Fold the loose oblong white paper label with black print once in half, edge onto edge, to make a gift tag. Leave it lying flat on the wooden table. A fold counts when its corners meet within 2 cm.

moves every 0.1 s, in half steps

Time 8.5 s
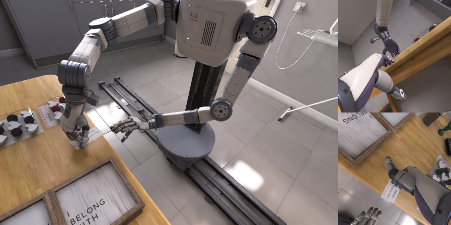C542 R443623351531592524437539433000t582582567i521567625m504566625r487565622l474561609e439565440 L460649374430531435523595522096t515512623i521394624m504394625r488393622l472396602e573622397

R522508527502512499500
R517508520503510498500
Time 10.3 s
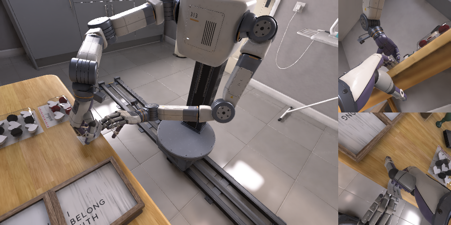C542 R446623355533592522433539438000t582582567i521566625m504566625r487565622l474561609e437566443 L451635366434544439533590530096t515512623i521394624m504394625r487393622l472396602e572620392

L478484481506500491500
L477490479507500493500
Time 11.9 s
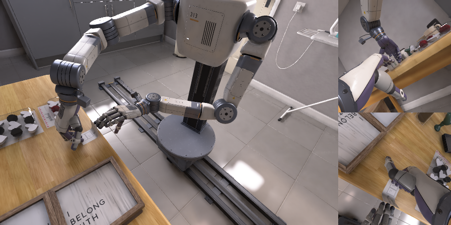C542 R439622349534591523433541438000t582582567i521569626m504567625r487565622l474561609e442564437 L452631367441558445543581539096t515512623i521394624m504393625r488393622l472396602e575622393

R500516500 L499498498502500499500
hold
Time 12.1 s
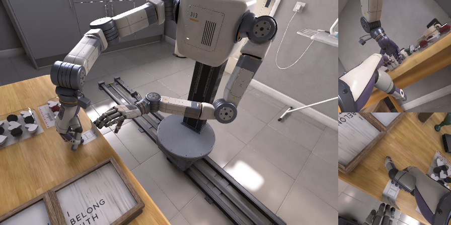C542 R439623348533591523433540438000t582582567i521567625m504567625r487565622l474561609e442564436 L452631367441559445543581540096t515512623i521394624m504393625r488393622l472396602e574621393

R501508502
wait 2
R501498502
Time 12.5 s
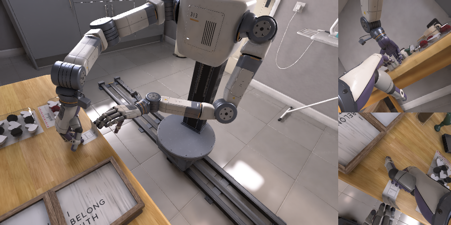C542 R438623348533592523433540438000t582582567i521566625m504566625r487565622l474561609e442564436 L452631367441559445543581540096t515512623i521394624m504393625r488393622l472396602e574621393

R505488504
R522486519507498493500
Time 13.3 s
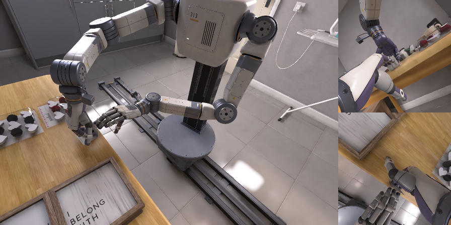C542 R446621356543583536442556441000t582582567i521569626m504567625r487565622l474561609e441564437 L452631367441559445543581540096t515512623i521394624m504393625r488393622l472396602e575621393

R500516500
R500512500
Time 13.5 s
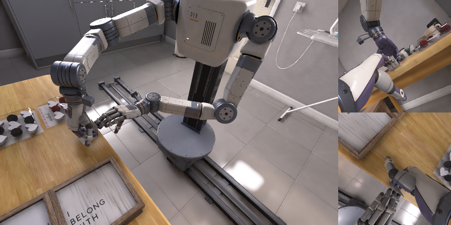C542 R446622355543583535442556441000t582582567i521568625m504566625r487565622l474561609e442565437 L452631367441559445543581540096t515512623i521394624m504393625r488393622l472396602e575621393

hold
R501508502m501503501
Rm501505502
R501508502m501506502
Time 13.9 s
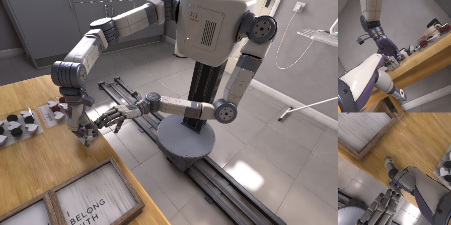C542 R446622355543583535442555440000t582582567i521567625m504566625r487565622l474561609e442565437 L452631367441559445543581540096t515512623i521394624m504393625r488393622l472396602e574621393

Rm501508503 L495500496502500499500
Rm501509503 L490500488505502497500e493492488
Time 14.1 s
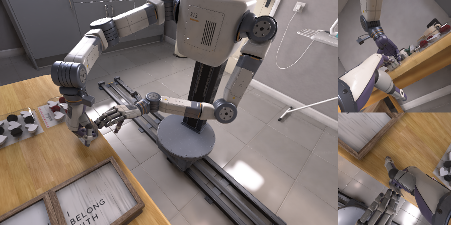C542 R446622355543583535442555440000t582582567i521567625m504566625r487565622l474561609e442565437 L452631367441559445543581540096t515512623i521394624m504393625r488393622l472396602e574621393

Rm500510503 L485500484506502494500e488488484
Rm499509503 L484502482506502494500
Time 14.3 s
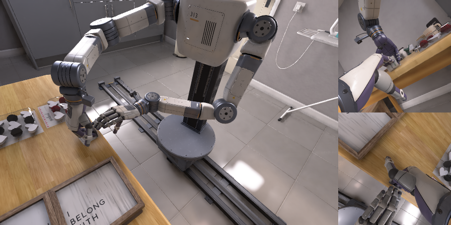C542 R446622355543583535442555441000t582582567i521568625m505566625r487565622l474561609e442565437 L451631365441561447545579541096t515512623i521394624m504393625r488393622l472396602e573620391

Rm499504501 L484504486506500494500m500501501
Rm500502500 L487506487506500494500
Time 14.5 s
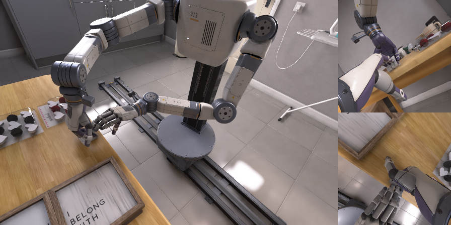C542 R446622355543583535442555440000t582582567i521568625m504567625r487565622l474561609e442565437 L449631364442563448546578542096t515512623i521394624m504393625r488393622l472396602e572619391

Rm500501500 L489504490
Rm500502501
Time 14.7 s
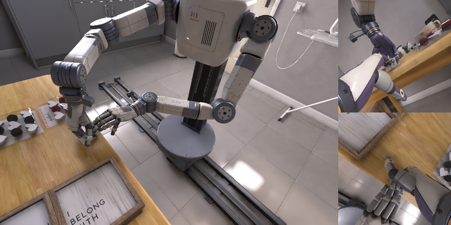C542 R446622355543583535442555440000t582582567i521567625m504566624r487565622l474561609e442565437 L448631363443564449548576543096t515512623i521394624m504394626r488393622l472396602e571619390

Rm500503502 L497502495
Rm500505503
Rm500506503
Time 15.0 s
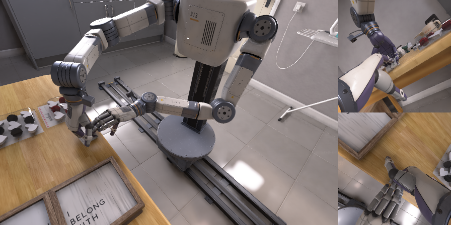C542 R446622355543583535442555440000t582582567i521567625m504566625r487565622l474561609e442565437 L448631363443564449548577543096t515512623i521394624m504394626r488393622l472396602e571619390

Rm499507503 L503502501
Rm500505502 L513500513498498501500
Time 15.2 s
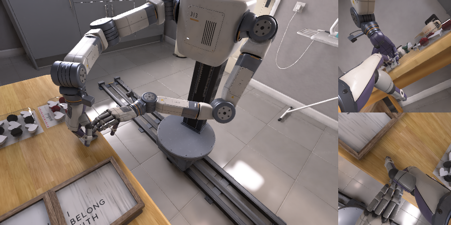C542 R446622355543583535442555440000t582582567i521568625m504566625r487565622l474561609e442565437 L448631363443564449548577543096t515512623i521394624m504394626r488393622l472396602e571619390

R502508503m500502501 L526500526497496502500m500500499
R501500502500500500500m500501500 L527500528496496505500
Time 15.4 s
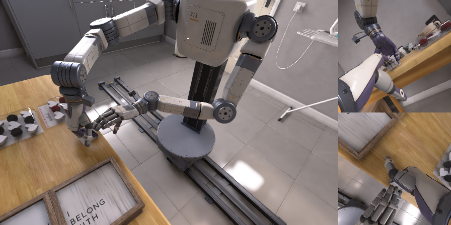C542 R446622355543583535442555440000t582582567i521568625m504566625r487565622l474561609e442565437 L451631366443563447546578543096t515512623i521394624m504394625r488393622l472396602e573620392

R499490498497500502500 L522500519496498505500
R483486485493500507500 L511498510496500505500
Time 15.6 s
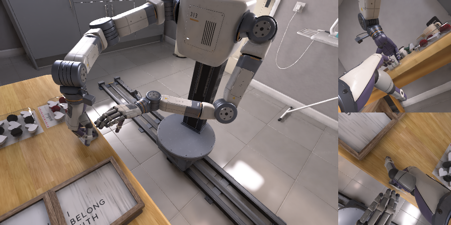C542 R446621355542584534441554439000t582582567i521569626m504567625r487565622l474561609e441564437 L453631368442561446545579542096t515512623i521394624m504394625r488393622l472396602e575621393

R468490473489500512500 L503502505495500503500
R470498472485500517500 Lm500500501
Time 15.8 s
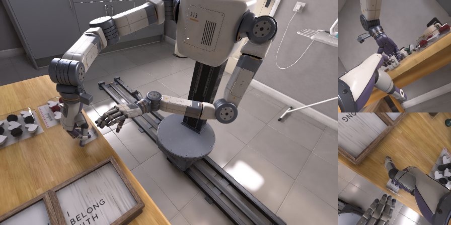C542 R442620352538587530439548437000t582582567i521569626m504567625r487565622l474561609e442563436 L453631368442559445544580540096t515512623i521394624m504394625r488393622l472396602e575622393

R478506481485500517500 L497502499
R489514490489500512500 L498500497
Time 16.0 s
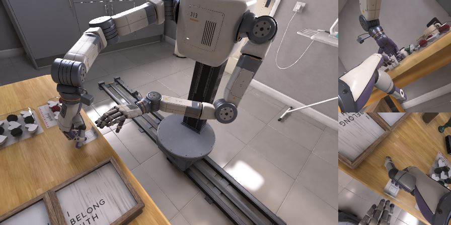C542 R440621350533591526436542435000t582582567i521569626m504567625r487565622l474561609e441563437 L453631368442559445544580540096t515512623i521394624m504394626r488393622l472396602e575622393

R495520496 L497498495
R499516498
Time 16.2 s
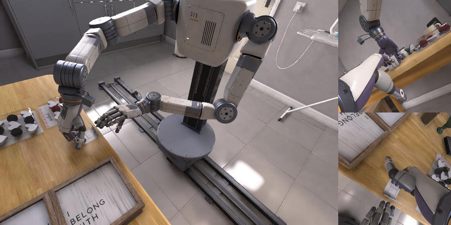C542 R440623349532592524436540434000t582582567i521567625m504567625r487565622l474561609e441564438 L453631367442559445544580540096t515512623i521394624m504394626r488393622l472396602e575622393

R500508500 L499500498
hold
hold
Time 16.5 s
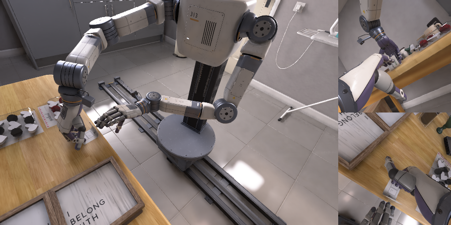C542 R440623349532592524436539434000t582582567i521567625m504566625r487565622l474561609e441564438 L453631367442559445544580540096t515512623i521394624m504394626r488393622l472396602e575621393

hold
L496500500503498498500
L491498501507496496500
